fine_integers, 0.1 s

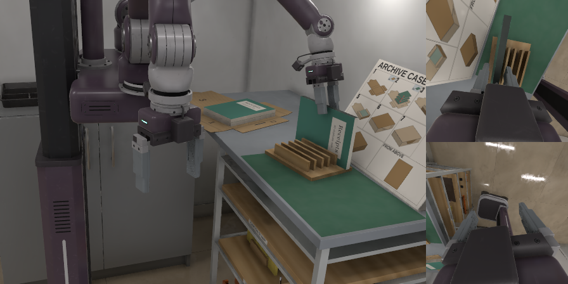R 70 -486 183, 0 0 -100, -89 -45 0, 94. L 566 -59 153, 11 -32 -94, -94 -33 0, 35. Base. Camera -29 -1225 552, 21 90 -38, 98 -21 5
7028,-48618,18268,26736,-16458,-5,9400,56626,-5878,15264,23739,-16811,4223,3489,0,0,0

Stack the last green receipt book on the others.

7046,-48621,18267,26739,-16456,-15,9400,56671,-5936,15271,23739,-16814,4207,0,23,-7,1
